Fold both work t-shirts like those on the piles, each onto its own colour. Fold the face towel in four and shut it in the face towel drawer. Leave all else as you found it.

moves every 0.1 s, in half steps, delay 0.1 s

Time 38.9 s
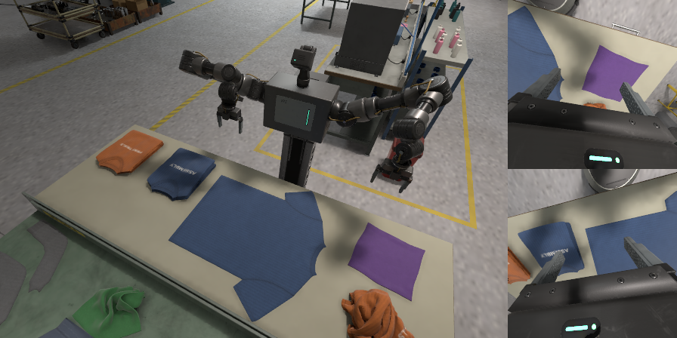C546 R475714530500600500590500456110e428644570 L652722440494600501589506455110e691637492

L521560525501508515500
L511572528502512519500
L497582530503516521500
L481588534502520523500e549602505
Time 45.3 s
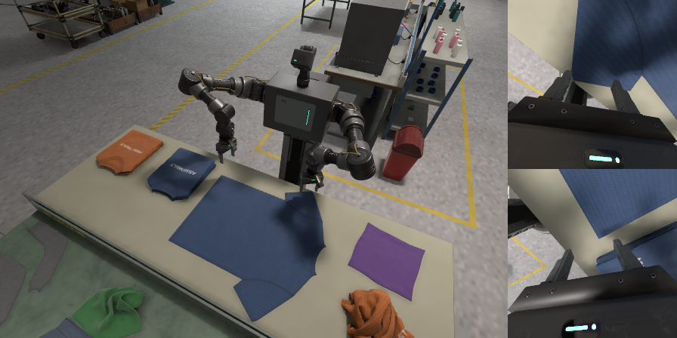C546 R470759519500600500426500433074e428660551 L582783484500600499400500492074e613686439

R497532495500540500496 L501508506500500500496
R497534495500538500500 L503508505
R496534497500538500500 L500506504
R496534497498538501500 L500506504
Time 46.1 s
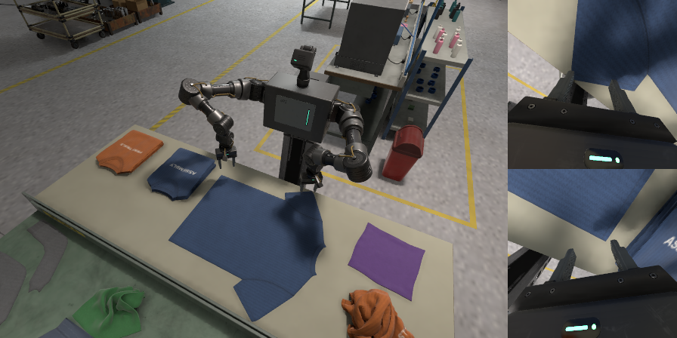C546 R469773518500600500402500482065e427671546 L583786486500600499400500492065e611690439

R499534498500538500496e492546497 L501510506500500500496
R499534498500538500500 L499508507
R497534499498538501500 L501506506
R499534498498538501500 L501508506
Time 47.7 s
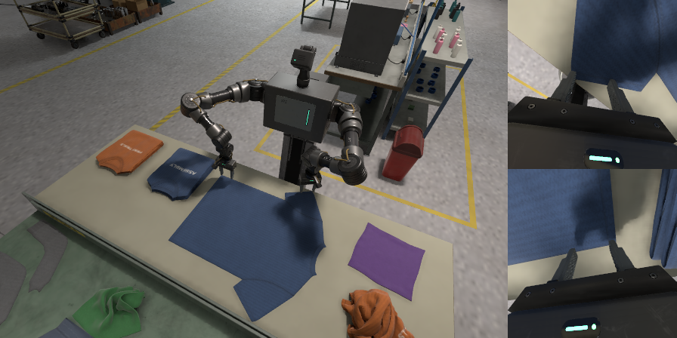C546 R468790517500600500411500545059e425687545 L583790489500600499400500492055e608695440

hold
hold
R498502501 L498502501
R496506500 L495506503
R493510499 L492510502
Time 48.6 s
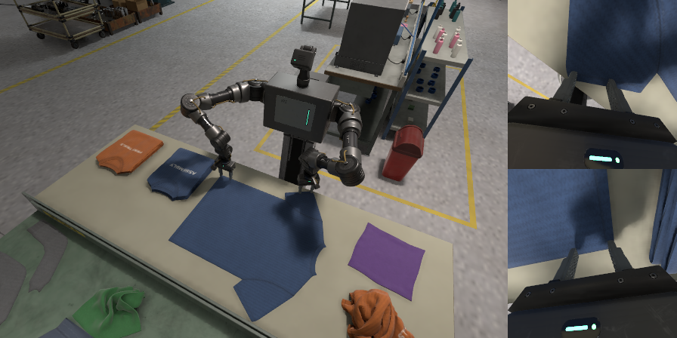C546 R466793517500600500411500545055e424690546 L580793489500600500400500492055e606698441

R501518502 L500518500
R501516502 L500516500
R500510500 L500512500
R500506500
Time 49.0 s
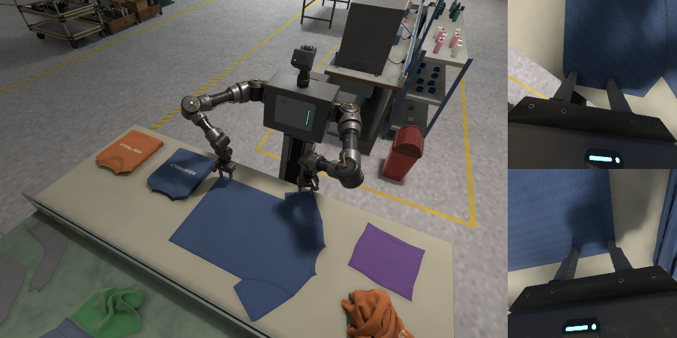C546 R466796517500600500411500545055e425692546 L580797489500600500400500492055e606702441

hold
hold
R500504500 L500504500
R500506500 L500506500
hold
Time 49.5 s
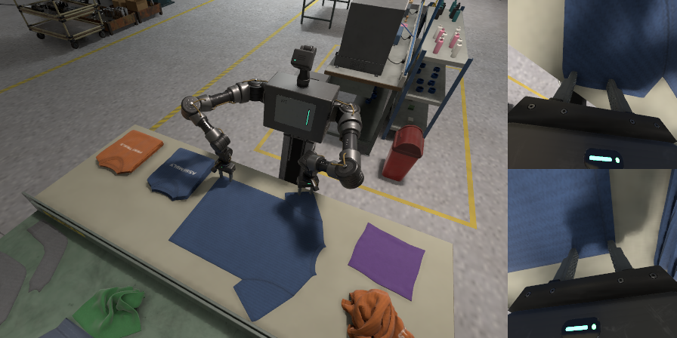C546 R466796517500600500411500545055e425693545 L580797489500600499400500492055e606702441

hold
R502506499500500500490 L500506500500500500490
R504506498500500500490 L500506500500500500490
R505506497500500500490 L500506500500500500490
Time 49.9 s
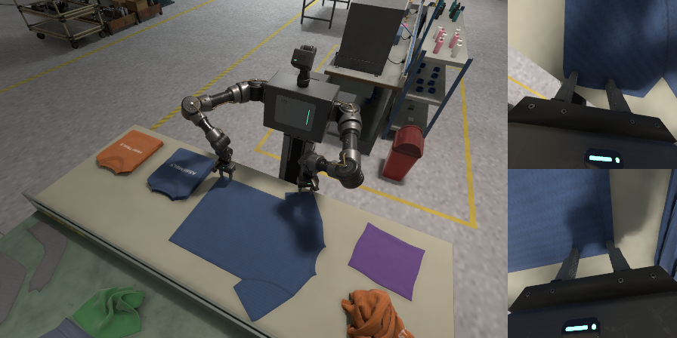C546 R467796517499600499411500545045e425693545 L580797489500600499400500492045e606702441

R505506497502500499490 L500506500500500500490
R505506497
R505506497500500500493 L501506497500500500493
R507506496
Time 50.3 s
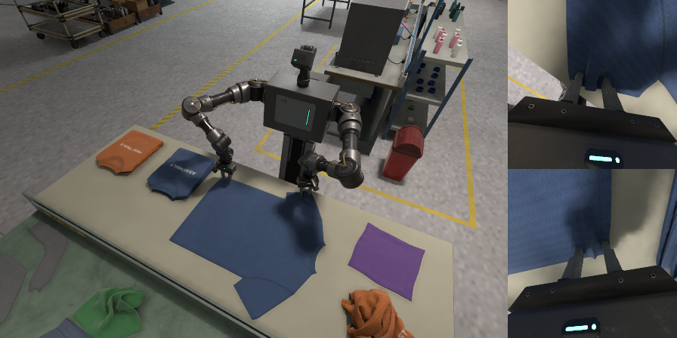C546 R468796516499600499411499545028e426693544 L580797489500600499400500492029e606702441

R505504497499500498494 L499506498500500500494
R505506496e505500496
R505506496502500499494 L500506500500500500493
L502506499
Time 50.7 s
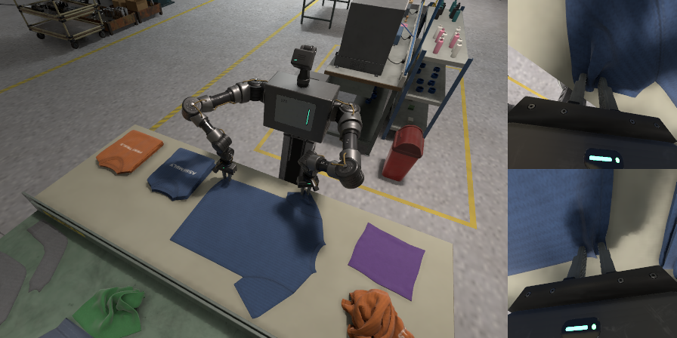C546 R469796516500600499411500545017e426692542 L580797489500600499400499492016e607702441

R505506497500500500493 L502504499500500500494e496498500
R505504497 L502504499
R504504498502500499497 L502504499499500498496
R504506498
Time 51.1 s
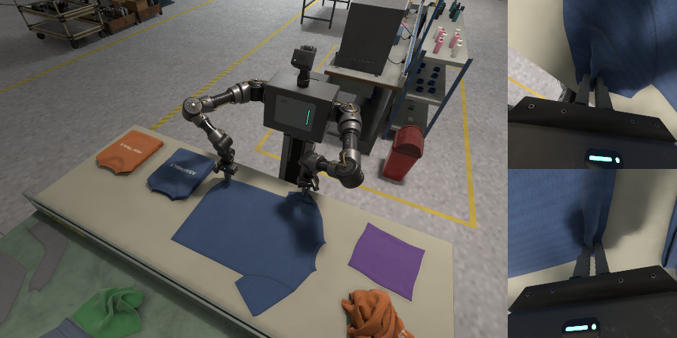C546 R469796515500600500411500545006e427692542 L580797489500600499400499492006e606701441

R505504497 L500504500
R507504496
hold
R504504498
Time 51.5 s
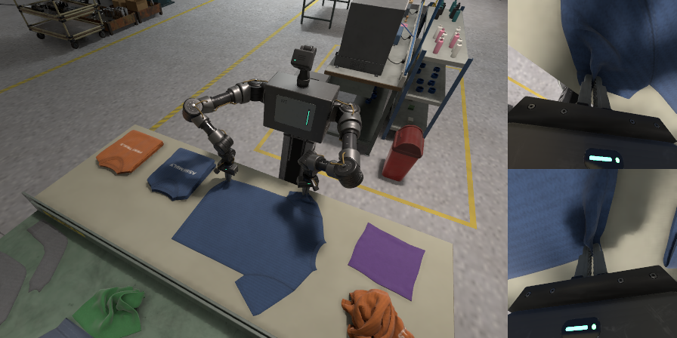C546 R470796515500600500411500545006e428693540 L580797489500600499400500493006e605701441

hold
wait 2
R499496498 L497492495502502499500
R497488495 L495478489502504499500
R494478492 L492458479500508500500
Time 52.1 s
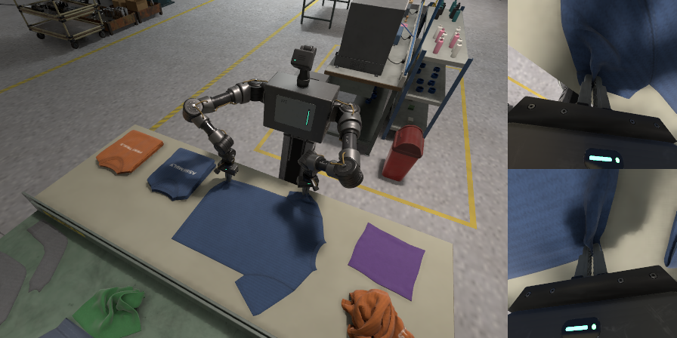C546 R470795514500600500411500545006e428692540 L580795488500600499400500494005e606699441

R493470490 L490444476500510500500
R494466487 L486438471500512500500
R493468486 L484440468500514500500
R490472485 L482442464500514500500
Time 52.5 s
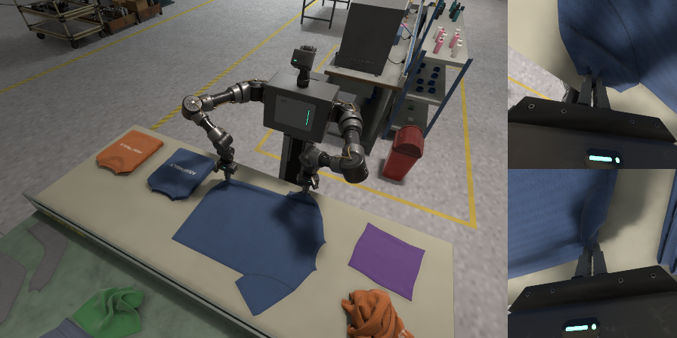C546 R469790512500600500411500545006e427687541 L578785484500600499400500501005e610687440

R490474485 L482444462500514500500
R489476483 L479446461500516500500
R490476480 L478448460500518500500e521446506
R488478479e504478498 L477452453500518500500e519452506
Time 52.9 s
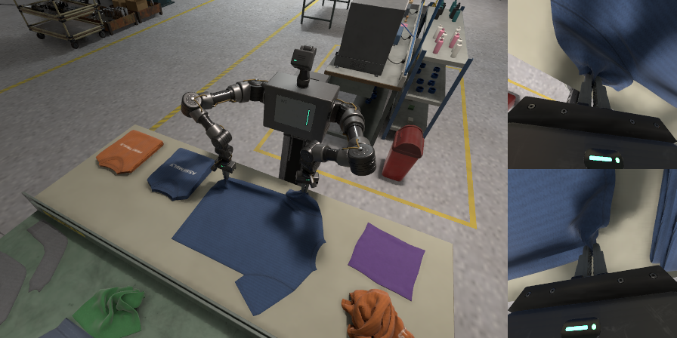C546 R467785509500600500411500545006e427683542 L574773476500600499401500512005e614676440

R487480478e504478498 L475458450500518500500e518462505
R483484475e504484498 L473464444500520500500e513472505
R484488472e504490498 L469470442500520500500e506480504
R483490470e505492496 L468474440500520500500e502484504
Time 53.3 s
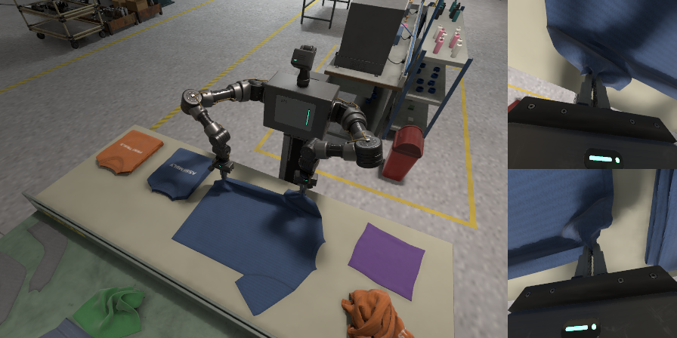C546 R464781504500600500411500545006e428680541 L568765465500600499403500525005e617669441

R483490470e505492493 L468476440500520500500e494484505
R484492472498500501500 L469480442500522500500e489486505
R484492472 L470484443500522500500e487488504
R487496478 L475490454498516501500
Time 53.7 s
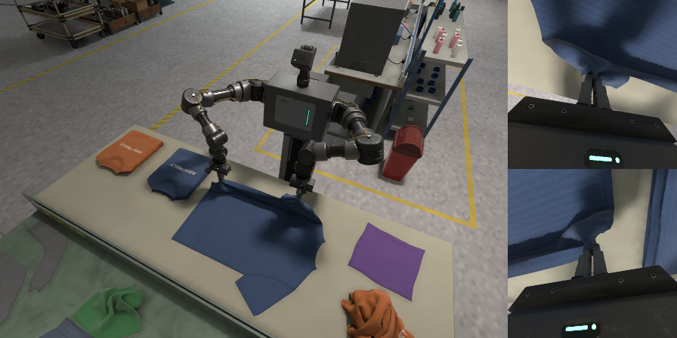C546 R461779498500600500411500545006e429679540 L562761453500600500408500539005e616666442

R489500481 L482496464498512501500
L490500480
R498500496
L500498500
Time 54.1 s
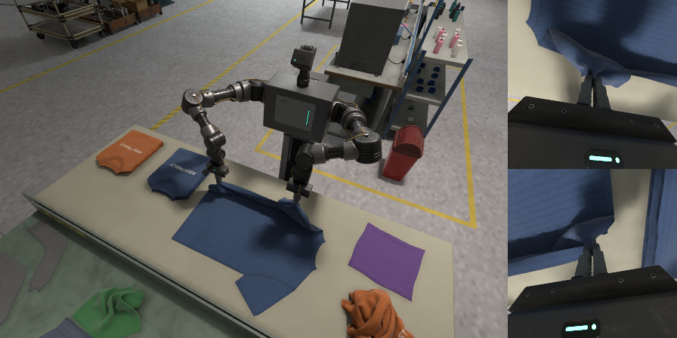C546 R459779495500600500411500545006e430679539 L559760447500600500411500545005e614666442

hold
hold
hold
hold
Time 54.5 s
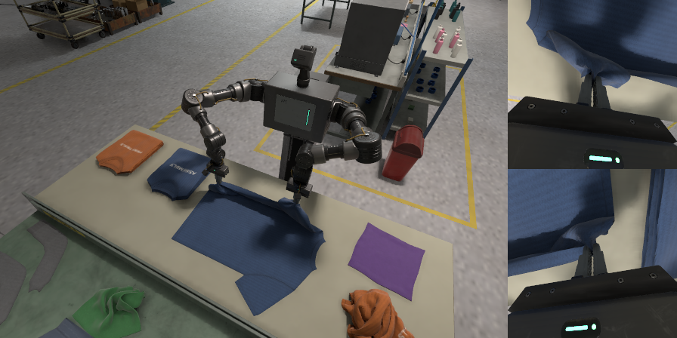C546 R459779495500600499411500545006e430679539 L559760447500600499411500545005e615666442

hold
hold
hold
hold
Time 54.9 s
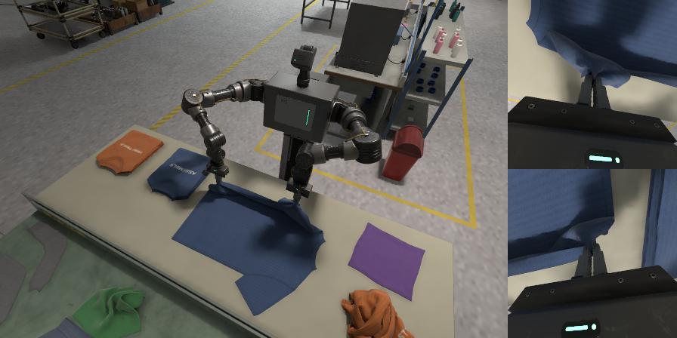C546 R459779495500600499411500545006e430679539 L559760447500600499411500545005e615666442

hold
R498502496502500499500 L494502487500506500500
R496502491505500497500 L487504473500510500500
R492504484509500496500 L479510457500516500500
R489506478511500495500 L472514447500520500500
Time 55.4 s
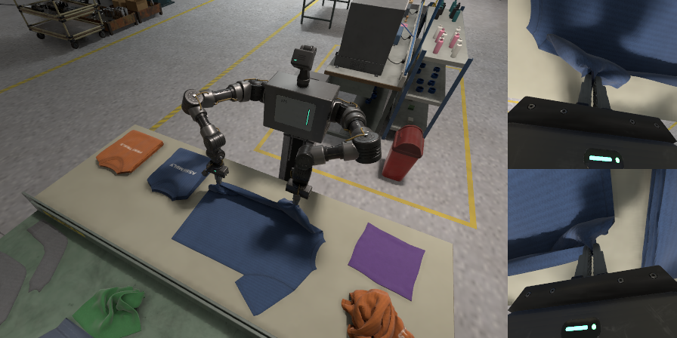C546 R459779494501600502411500545006e431679537 L557760444500600499413500549005e613667442

R487508478511500495500 L471520441500522500500
R487508478511500495500 L471522441500524500500
R488508479513500494500 L472526442500522500500
R488510479513500494500 L473528444498522501500
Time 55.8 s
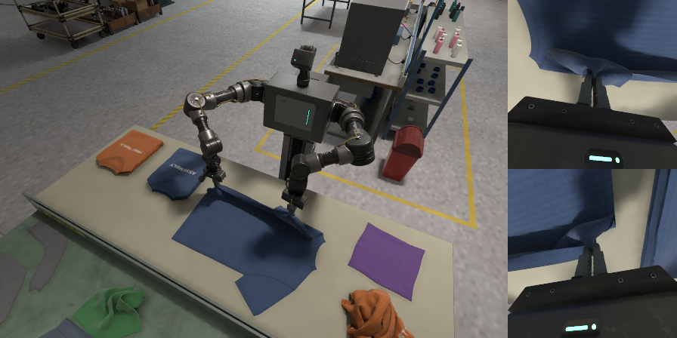C546 R456781489505599510411500545006e435681531 L551764432500600500422500562005e605671443

R486512480513500494500 L474532446498522501500
R487514482513500494500 L477536449498520501500
R489514481513500494500 L476542451498520501500
R491516482514500493500 L478546455498518501500
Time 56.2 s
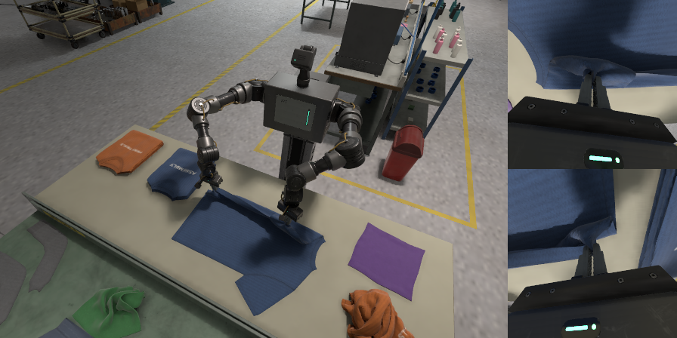C546 R453783485510598519411500545006e441685524 L546771421500600500432500573005e597677444

R490518480515500495500 L480550459497516499500
R490524480517500494500 L482554462498516501500
R489528483516500492500 L482556467500514500500
R490528485516500492500 L485554469500512500500e457562517
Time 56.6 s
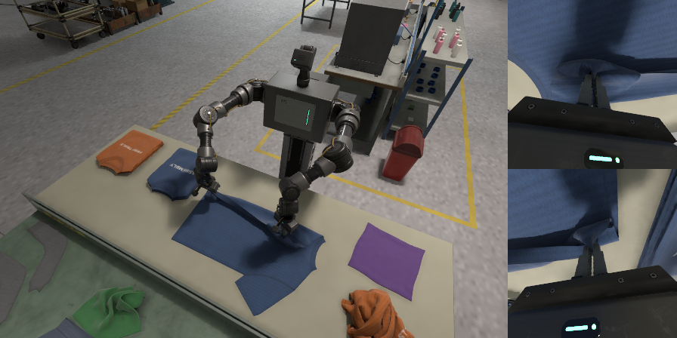C546 R451787481515594530411500545006e453692514 L542782413499600500441500581005e587686446

R492520488511500495500 L487546478498508501500e469560513
R497510490505500497500e559550471 L493536486498506501500e481546507
R498502496502500499500e531534487 L499518494
Re514516493
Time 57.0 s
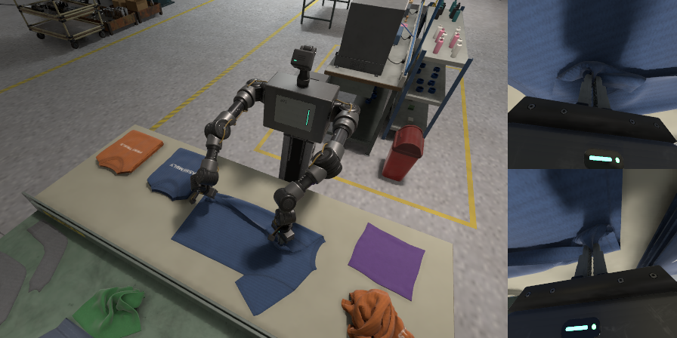C546 R450791479519592536411500546006e465702507 L540790409499600500446500584005e582695449

hold
hold
hold
hold
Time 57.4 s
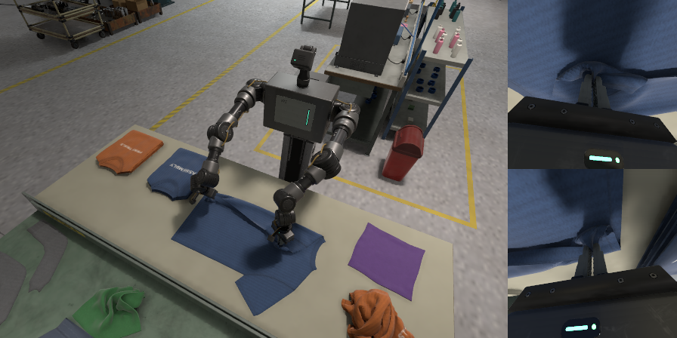C546 R450791479518591536411500545006e465702507 L540790409499600499446500584005e582695449

hold
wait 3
R504494509502500499500e488488503 L503492505
R509486518504500498500e476474510 L505484511500498500500
R514476529507500496500e469460513 L509472518500496500500
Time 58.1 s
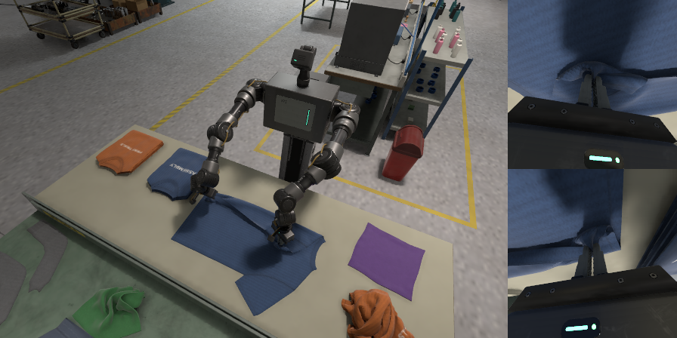C546 R451790480519591537411500545006e463700508 L540790410499600500446500584005e584694448

R518472536507500496500e461454517 L511466528500494500500
R523478542511500495500e467458518 L517470534500494500500
R522486545511500495500e470474517 L519480540500492500500
R523498547514500493500e482492509 L523490542
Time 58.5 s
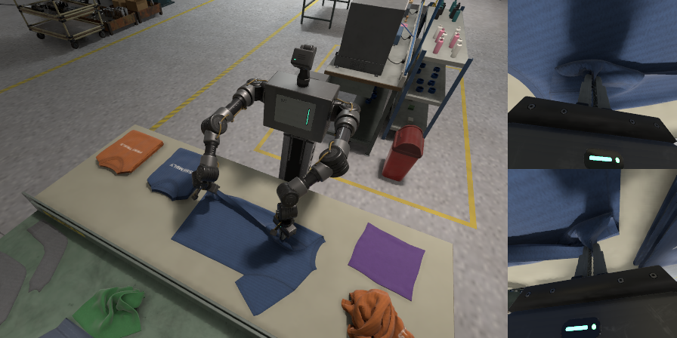C546 R454786487521588542411500545006e456693512 L543784415499600499442500582005e592688444

R520500541512500492500e486500507 L523492542500494500500
R518508536513500494500e497512504 L521502539
R511506523507500496500e497508499 L513498527500496500500
R507508514505500497500 L508504516502498499500
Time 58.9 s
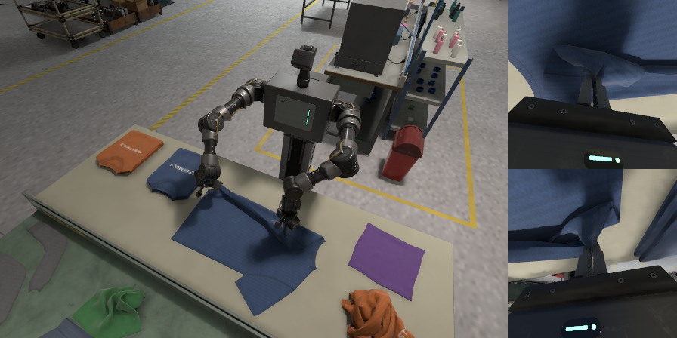C546 R459787496525583549411500545006e454694513 L547783424500600499439501579005e599687442

R502500504
hold
L500498500
hold
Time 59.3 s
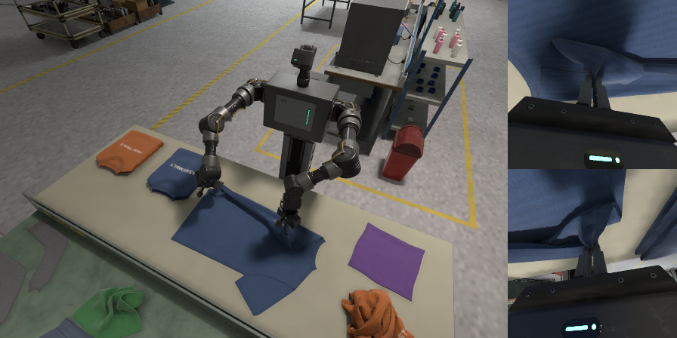C546 R459787496526583550411500546006e455694512 L547783424500600499439500579005e599686442

hold
hold
L500500500
hold
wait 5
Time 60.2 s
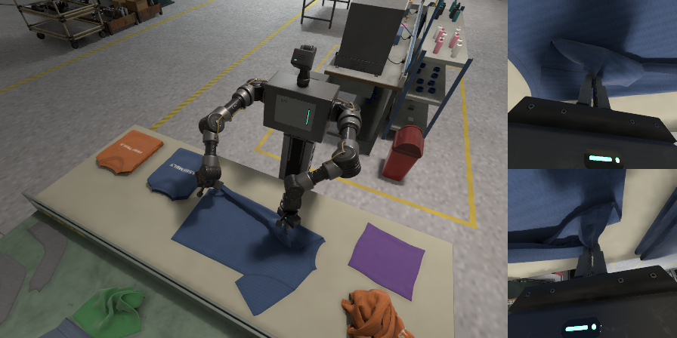C546 R459787496526583550411500545006e455694512 L547783424500600500439500579005e599686442

R501500502 L501500502 B501500500
R502500504 L503500505 B502500500
R504500507 L504500507 B503500500
R504500509 L504500507 B504500500
R505500511 L506500508 B506500500
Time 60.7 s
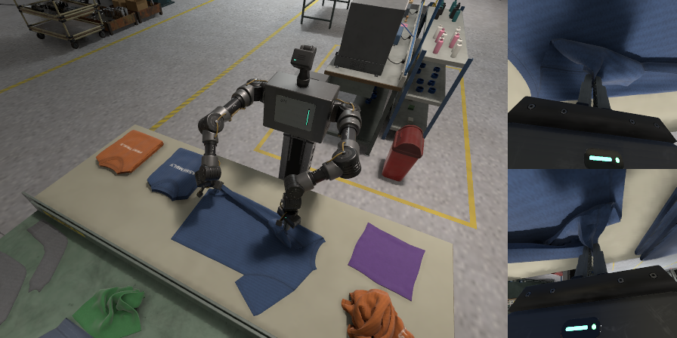C546 R459787496526583550411500545006e453693512 L547783425500600500439500579005e600686441

R506500513 L508500512 B507500500
R507500514 L507500514 B508500500
R508500516 L509500518 B509500500
R510500520 L510500520 B510500499
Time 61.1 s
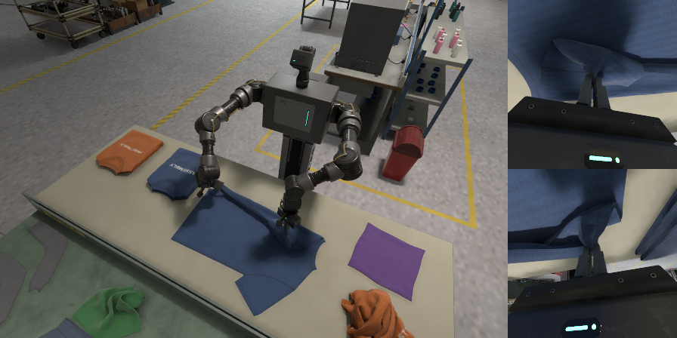C546 R459787496526583550411500545006e448692512 L547783424500600499439500579005e600686437

R511500522 L512500521 B511500499
R511500523 L511500523 B512500500
R512500525 L512498525 B513500500
R512500525 L514500524 B513500500
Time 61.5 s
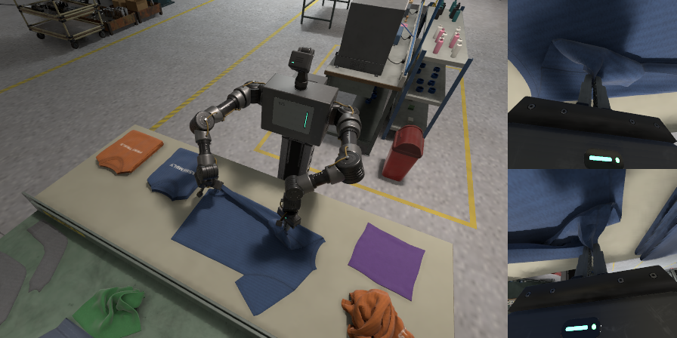C546 R459787496526583550411500545006e441692511 L547783424500600499439500579005e601686432

R513500527 L515500526 B514500500
R516498528 L517500530 B515500500
R514498529 L515500531 B515500499
R515500531 L515500531 B516500499
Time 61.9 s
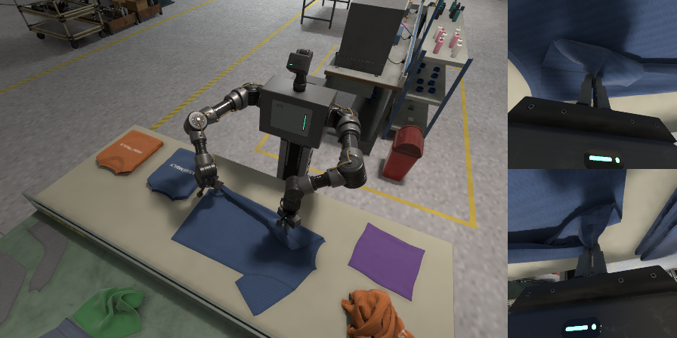C546 R459787496526583550411500545006e433691510 L548783424500600499439500579005e601686425

R515500531 L515500531 B516500500
R518500531 L516500532 B517500500
R518500531 L519500533 B517500500
R516500532 L519500533 B517500500
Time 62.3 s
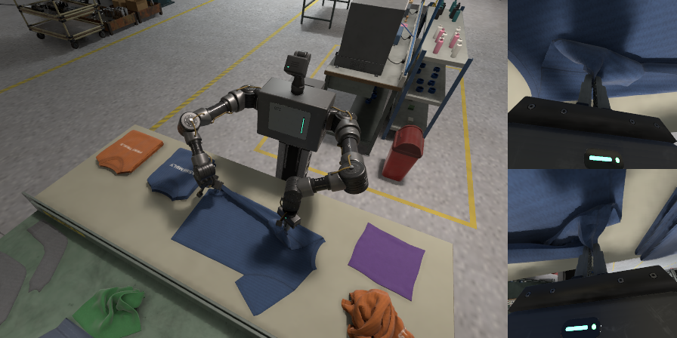C546 R459787496526583550411500546006e426692508 L547783424500600499439500579005e601686418

R516500532 L518500531 B517500500
R516498532 L516498532 B517500499
R516498532 L516500532 B517500499
R516500532500498500500 L516500532 B517500500
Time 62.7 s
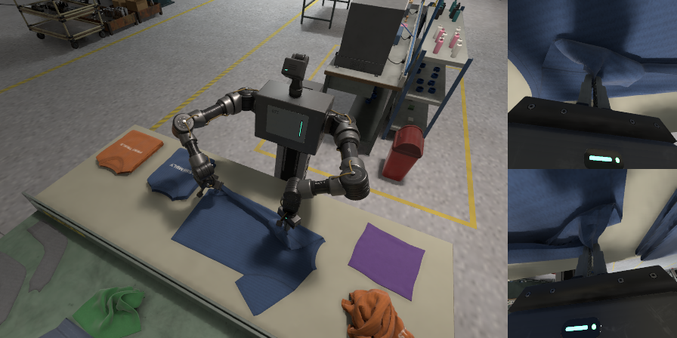C546 R459787496526583550411500546006e419693506 L547783424499600499439500579005e600686411

R516500532 L518500531 B516500500
R517500530 L518500531 B516500500
R517498530 L518500531500498500500 B516500500
R514500529 L515500531 B515500500
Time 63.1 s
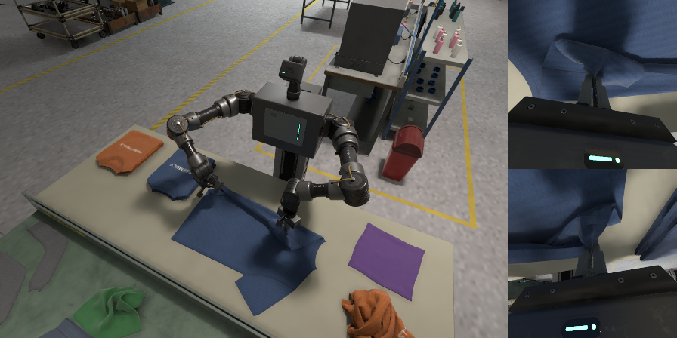C546 R459787495525583550411500545006e414693503 L548783424499600499439500579005e598687405

R513500527 L514500529 B514500500
R513500527 L513500527 B514500500
R512500525e493500508 L513500527 B513500500
R512500525e495498507 L512500525e498496501 B512500499
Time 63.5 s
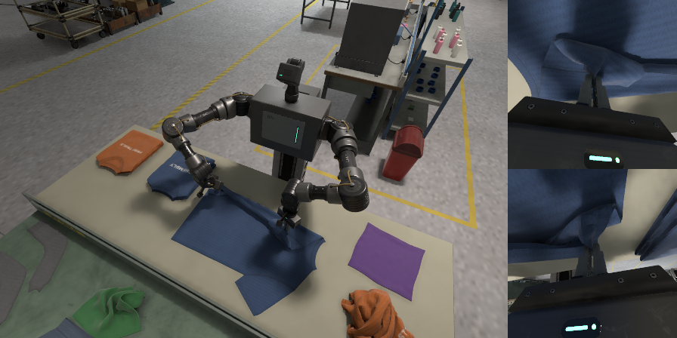C546 R459787495525583550411500545006e409694500 L548783424499600499438500579005e596687400

R511498522 L512500521e498496501 B511500499
R510498520 L510498520e498498501 B510500500
R508500516 L509498518e498502501 B509500500
R508498516 L507498514e496496500 B508500500
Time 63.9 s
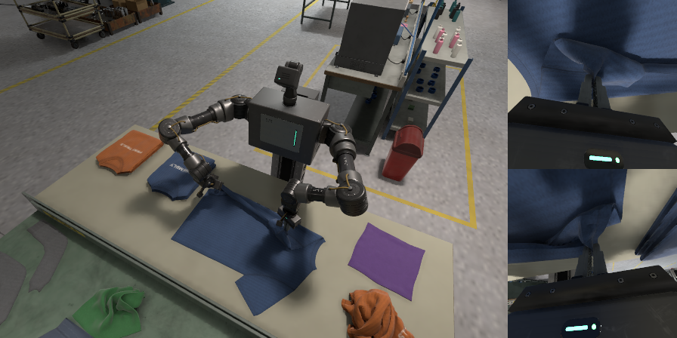C546 R459787496525583550411500545006e406695498 L548783424499600499438500579005e593687396

R507498514 L507500514e496496500 B507500500
R506500513 L506502513e498502501 B506500500
R505502511 L507502510 B505500500
R503498505 L503496505 B504500500
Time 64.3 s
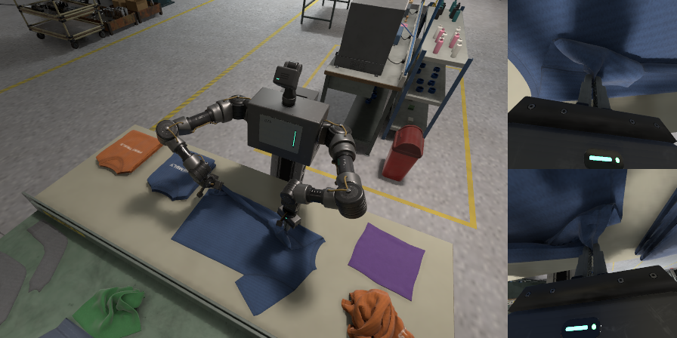C546 R459787496526583550411500545006e404695496 L548783424500600499438500579005e592687393

R502498504 L502498504
hold
hold
R501500502
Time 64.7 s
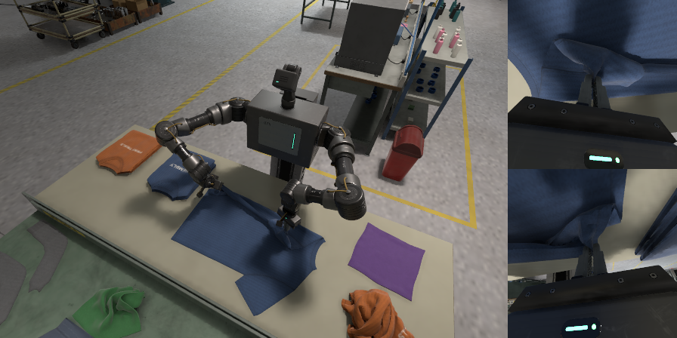C546 R459787496526583550411500545006e404695496 L548783424500600499438500579005e591687393

hold
hold
hold
R502496504502500499500 L504488509503496496500
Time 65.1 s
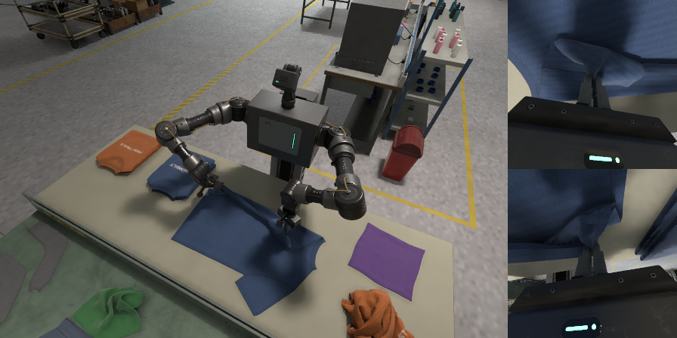C546 R459787496526583550411500545006e404695496 L548783424500600499438500579005e591687393

R504492507504500498500 L511474517505494493500
R505488511505500497500 L517458530510490488500
R505486515505500497500 L521450539514486484500
R507488519507500496500 L526450548518484482500
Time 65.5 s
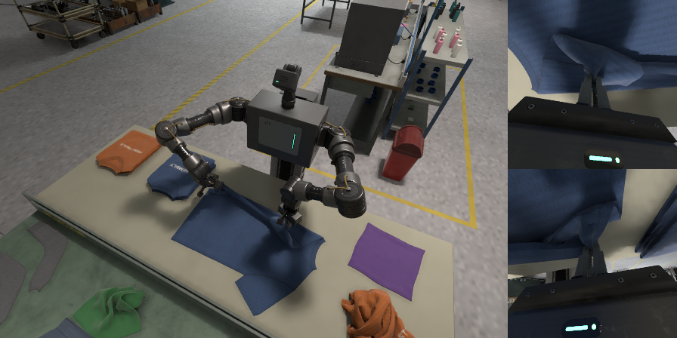C546 R460785497527581552411500545006e404695497 L550777428505600504434500575005e590681394

R511490522507500496500 L528452553520482481500
R512492525507500496500 L531458558523482480500
R513494527507500496500 L533464562525482479500
R515496530507500496500 L534474568525482479500e502496499
